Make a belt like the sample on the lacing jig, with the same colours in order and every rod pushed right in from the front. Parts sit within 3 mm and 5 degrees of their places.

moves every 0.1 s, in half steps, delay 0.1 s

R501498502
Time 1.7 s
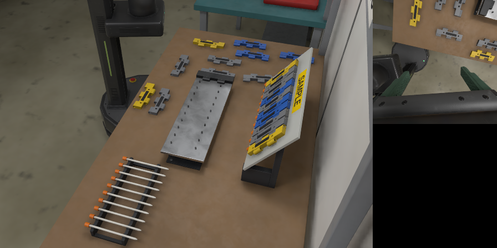C544 R476668624500600500499500400110e451589711

B498496496
B494485484
B488471470
R497502495 B483459457
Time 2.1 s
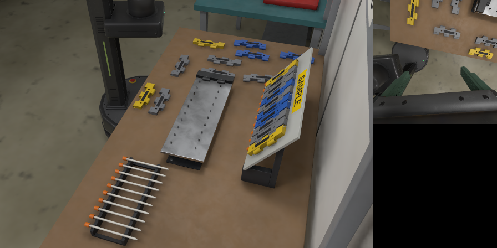C544 R470667617500600500494500400110e448589704

B479451447
B476447442
B476447443
B479452448
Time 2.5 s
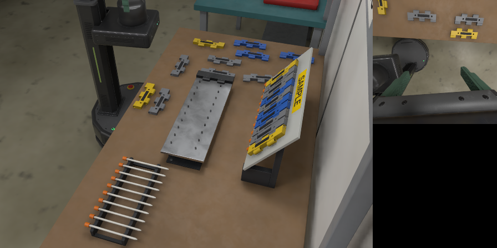C544 R441668589500600500478500402110e434589680

B483460457
B489473470
B495487486
B502493497
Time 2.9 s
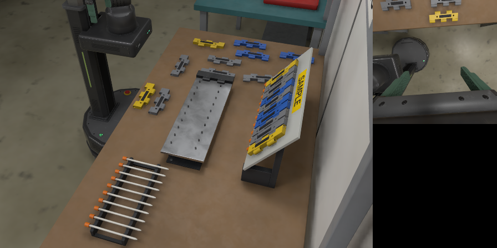C544 R422667577500600500469500405110e425589668

B510487501
B519475501
B526464501
B532456501
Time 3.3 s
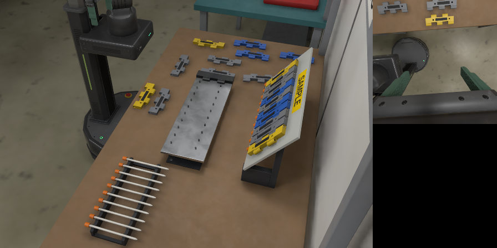C544 R427667566500600500469500405110e428589656

B535451501
B536450501
B535452501
B532456501
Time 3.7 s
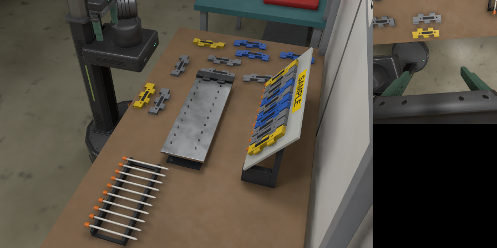C544 R436668538500600500470500405110e436589632

B527463501
B520472500
B512484500
hold
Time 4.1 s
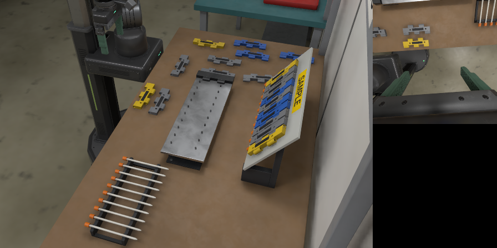C544 R440668526500600500470500405110e441589618

hold
hold
hold
hold
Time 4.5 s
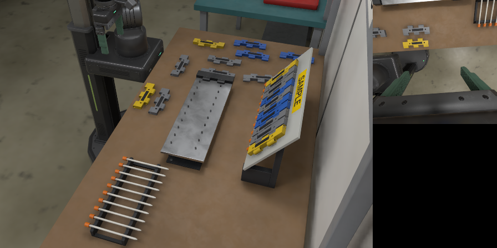C544 R440668527500600500470500405110e441589617

hold
hold
R519512526500500500487
R541528551
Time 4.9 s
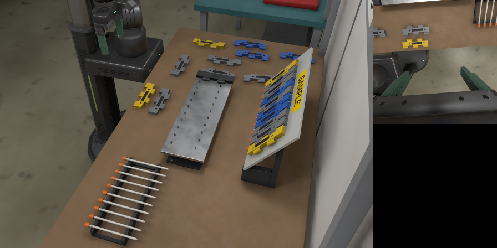C544 R441669528500600500470501405110e441589619

R558542578
R569550589
R575556596
R576556598
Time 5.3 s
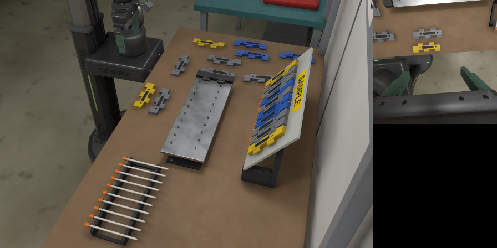C544 R457681549499600500470500405110e439588631

R574556598
R575554596501496498500
R575556596501482498500
R576556598502468499500
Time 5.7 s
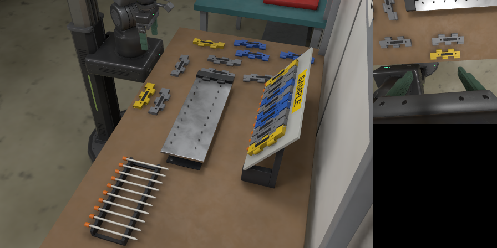C544 R471691567500600500475500403097e433589638

R576556598500452500500
R577556595501438498500
R577556595501432498500
R577556595501432498500
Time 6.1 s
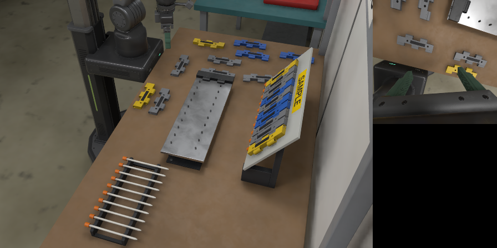C544 R487703587499600499516500401097e431589635

R576556598501430498500
R576556598502430499500
R577556595502430499500
R577556595502432499500
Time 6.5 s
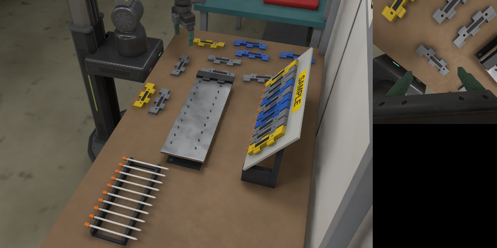C544 R504717610499600499567500426097e445588630

R578556597501434498500
R578558597503438497500
R577558593504448499500
R571560587502460499500
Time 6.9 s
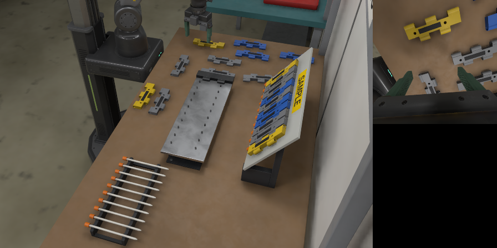C544 R520729630499600499591500459097e468592636

R553556569502474499500
R537546544501486498500
R518526520501494498500
R506508507
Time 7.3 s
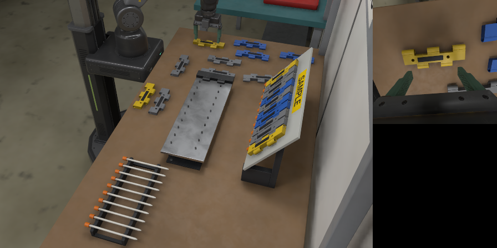C544 R527737639500600499595500468097e482598643

R500500500
hold
R499502498
R498518499500498500500
R496534499
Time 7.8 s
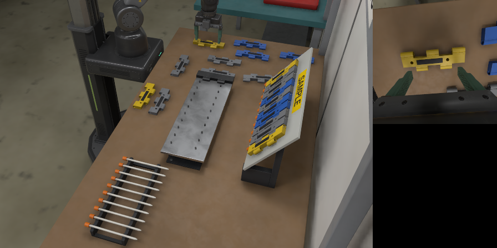C544 R527739638500600500595500468097e483598643

R498540499
R499534498502500499500
R498522499
hold
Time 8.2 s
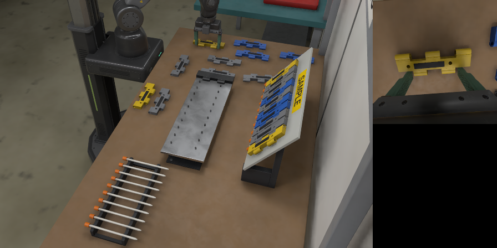C544 R526746638500600500595500468097e490602645

hold
R498498501500500500479
hold
hold
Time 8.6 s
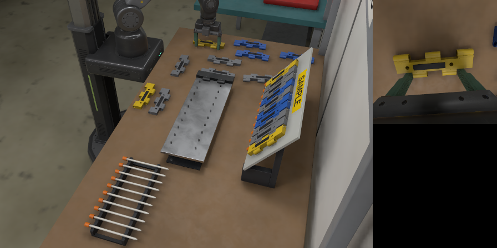C544 R526746638500600500595500468096e490602645

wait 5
R498498499
hold
hold
hold
R499478482
R497456459
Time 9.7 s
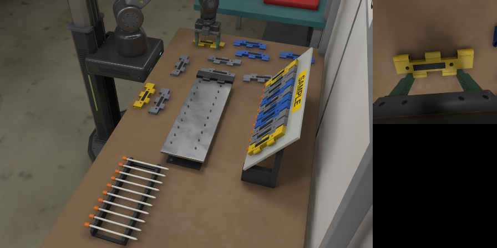C544 R526746638500600500595500468088e489601644

R497450428
R497456404
R497464387
R495470381
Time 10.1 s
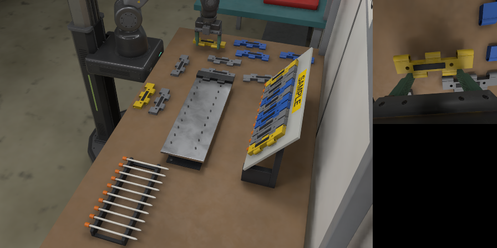C544 R526736622500600501595500468088e481597632

R495474381
R497472381
R497472381
R497474381
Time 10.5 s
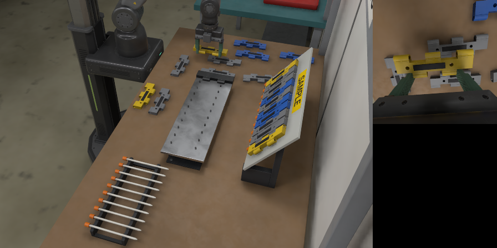C544 R525730596500600501595500468088e478596621

R495474381
R495474381
R496474383
R498476383
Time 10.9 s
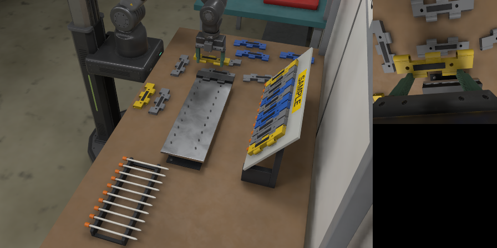C544 R525725571500600501595500468088e478598610

R497484387
R497498397
R497514426
R499524457
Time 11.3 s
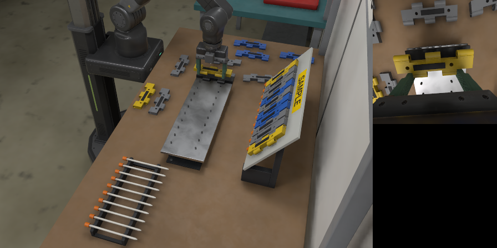C544 R525723548500600501595500468088e481602599

R499518482
hold
hold
hold
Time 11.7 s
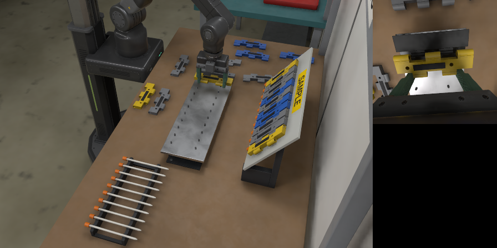C544 R525726544500600501595500468088e483603597

hold
hold
R499498504
hold
R499496504
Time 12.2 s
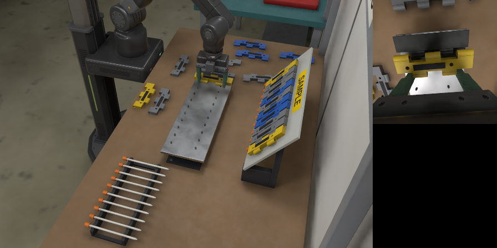C544 R525726544500600501595500468088e483603597

hold
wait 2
R496500501
R494502502
R494506502
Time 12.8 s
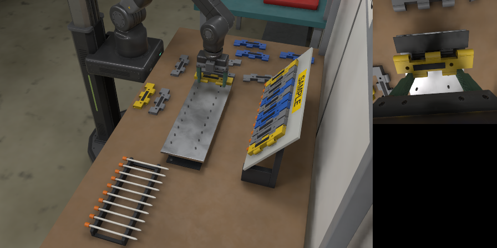C544 R524726544500600501595500468088e483603597

R499508502
R499514502
R499516502
R499516502
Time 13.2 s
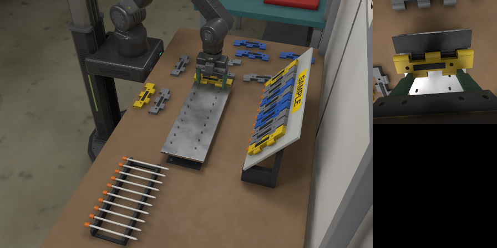C544 R524729545500600501595500468088e484605596

R499512502498500501514
R499506502498500501509
hold
hold
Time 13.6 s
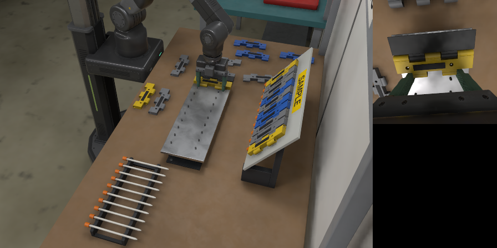C544 R524731545500600500595500468088e485605595

hold
hold
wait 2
R498476501
R499456504
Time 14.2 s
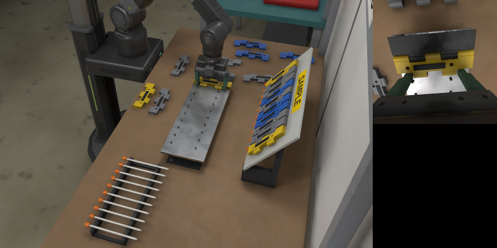C544 R524731545500600500595500468097e484605596

R504454522
R512468544
R522488575
R531504599
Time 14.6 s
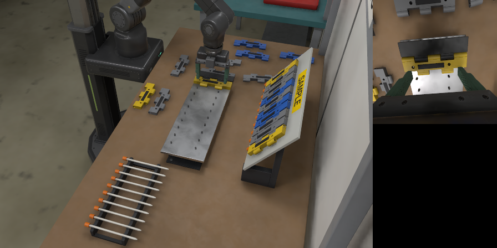C544 R526723551500600500595500468097e481601603

R535514615502498499500
R534520619
R534526619
R535528617500498500500
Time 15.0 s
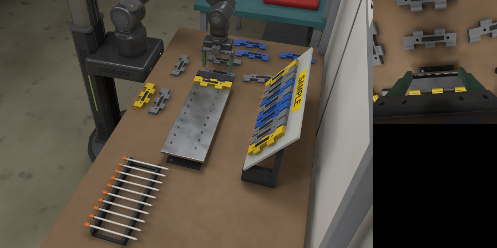C544 R534727578500600500595500469097e484600614

R535530615
R531530608
R522532583
R514532554501498498500
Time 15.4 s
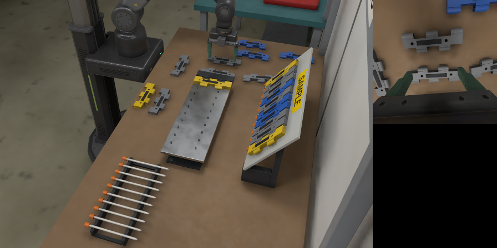C544 R541734600499600499595500470097e490601624

R507520525
R502506508
hold
hold
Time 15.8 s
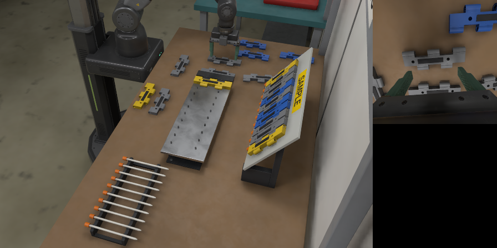C544 R542736603500600500596500471097e493603625

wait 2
R498498499
hold
R498500499
hold
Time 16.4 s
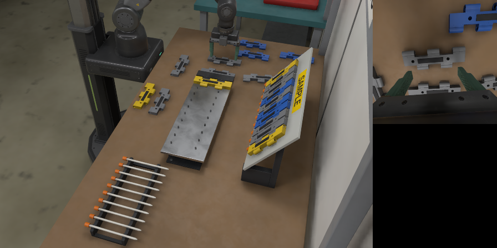C544 R542736603500600500596500471097e492603625

hold
R498518501
R498538499500502500500
R498546499
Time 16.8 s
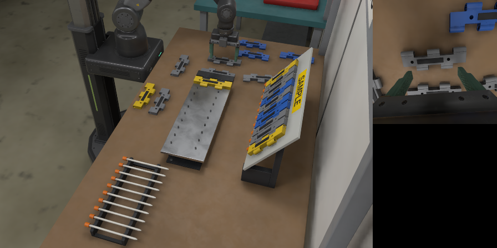C544 R542742603500600500595500470097e496605624

R498538501
R498522501
R498506501
hold
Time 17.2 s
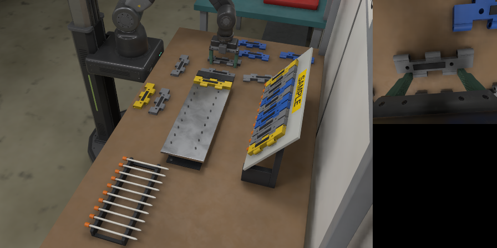C544 R542746603500600500595500470097e500607624

R498498501500500500479
hold
hold
hold
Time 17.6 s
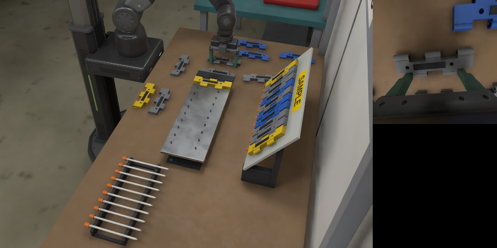C544 R542746603500600500595500470088e500607624

hold
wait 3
R497466495
R493434483
R483416453
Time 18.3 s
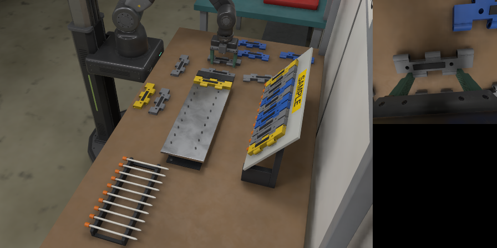C544 R542742602500600500595500470088e495604624

R473420420
R466438395
R462460382500502500500
R461474376
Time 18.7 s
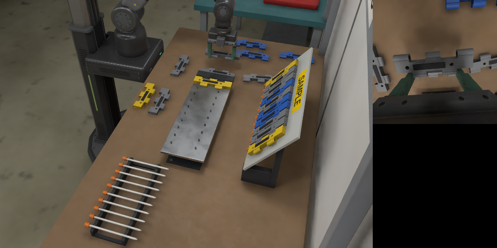C544 R535726581500600501595500469088e484599615

R460478374498502501500
R458480375
R459482376498502501500
R459490378
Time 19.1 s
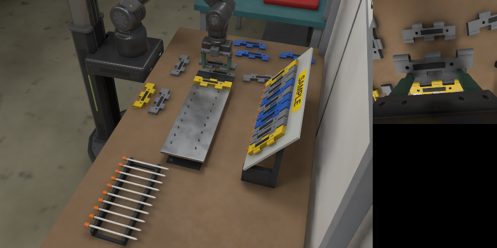C544 R527722554500600501595500468088e480600604

R462500388
R472518418
R483528451498502501500
R492522479
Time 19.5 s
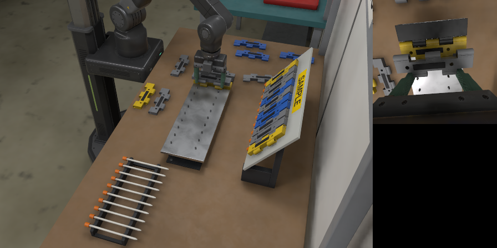C544 R521725536500600501595500467088e482605593

hold
hold
hold
hold
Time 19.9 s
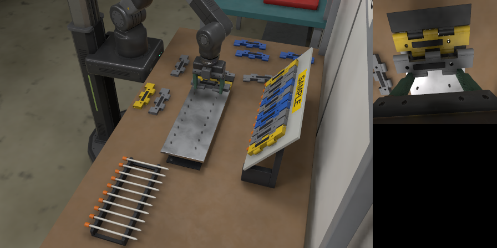C544 R521726535500600500594500467088e482605592

hold
R499498504
hold
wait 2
R499504502
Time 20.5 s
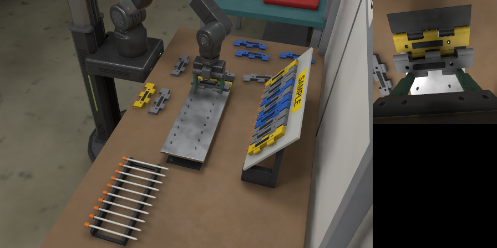C544 R521726535500600500594500467088e482605592

R499510502500498500500
R499516502
R499518502
R499516502
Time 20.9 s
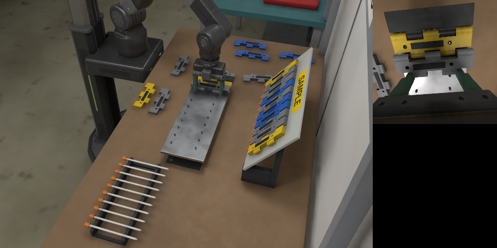C544 R521730535500600500595500468088e484606591

R499512502500500500514
R499504502500500500509
hold
R499498502
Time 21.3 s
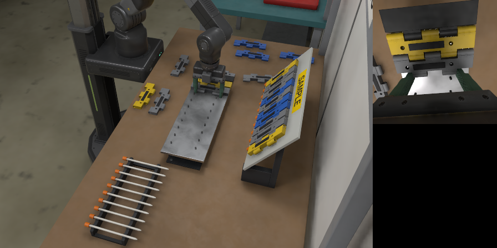C544 R521731535500600500595500468088e485607590

hold
hold
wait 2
R499476502
R500454506
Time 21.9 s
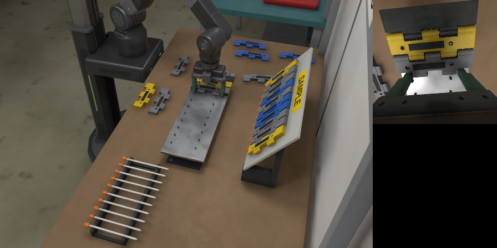C544 R521730535500600500595500468097e484607591

R504452522
R512466544
R521484577
R528498604
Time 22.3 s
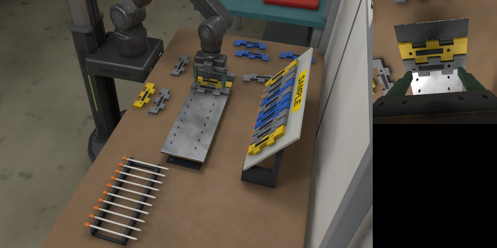C544 R524722544500600500595500468097e481602599

R530510620
R531516622
R532518620
R531522618
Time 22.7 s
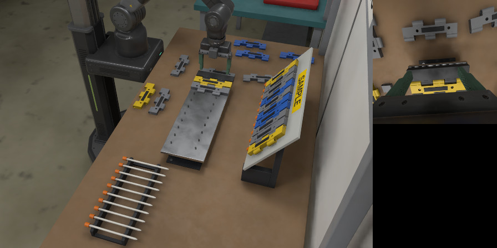C544 R531725569500600500595500468097e482599611

R530530612
R526538599
R518542568
R510540537
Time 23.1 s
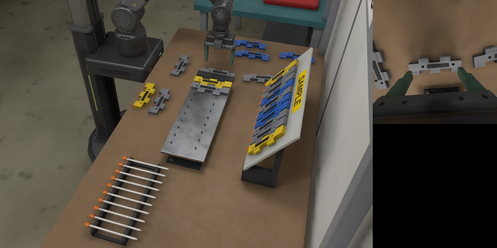C544 R536734590499600500595500468097e488601619

R502526514
R499510504
hold
hold
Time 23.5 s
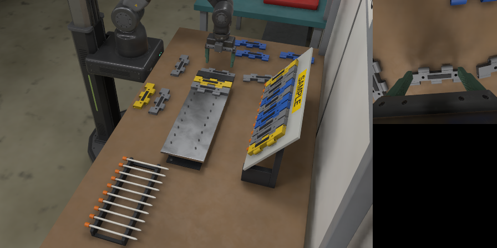C544 R537737592500600500595500468097e491602619

hold
hold
R498498499
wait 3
R498518501
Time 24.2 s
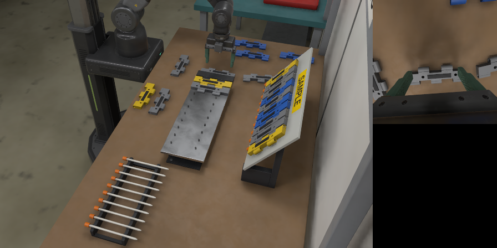C544 R537737591500600500595500468097e491602619

R498538501
R498546501
R500538500
R498522501
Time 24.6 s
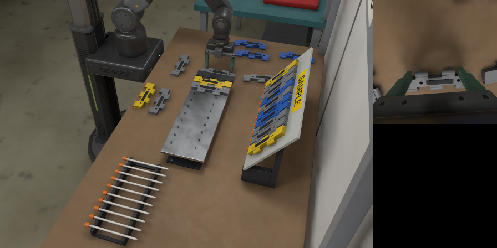C544 R537746591500600500595500468097e497606617

hold
hold
R498498501500500500479
hold
